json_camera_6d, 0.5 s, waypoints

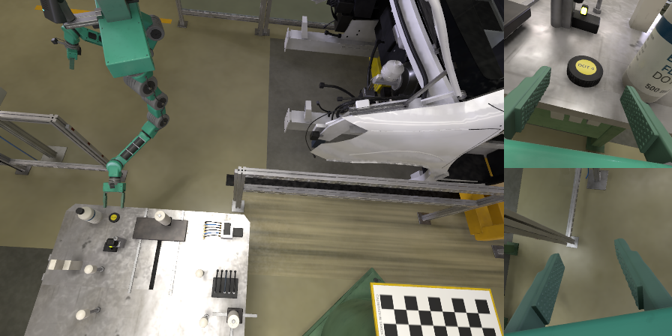R -1106 -637 1536, -54 46 71, -32 -88 34, 62. L -819 227 1488, -4 100 -1, -100 -4 -7, 88. Base. Camera 1562, 8 -38 -92
{"right": {"position": [-1.106, -0.637, 1.536], "rotation": [-0.780, 0.047, -0.624, -0.323, -0.885, 0.337], "gripper": 0.062}, "left": {"position": [-0.819, 0.227, 1.488], "rotation": [0.072, -0.011, -0.997, -0.997, -0.038, -0.072], "gripper": 0.088}, "base": [0.000, 0.000, 0.000]}

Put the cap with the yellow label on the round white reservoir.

{"right": {"position": [-1.106, -0.637, 1.536], "rotation": [-0.780, 0.047, -0.624, -0.323, -0.885, 0.336], "gripper": 0.062}, "left": {"position": [-0.815, 0.228, 1.488], "rotation": [0.070, -0.004, -0.998, -0.997, -0.027, -0.070], "gripper": 0.088}, "base": [0.000, 0.000, 0.000]}
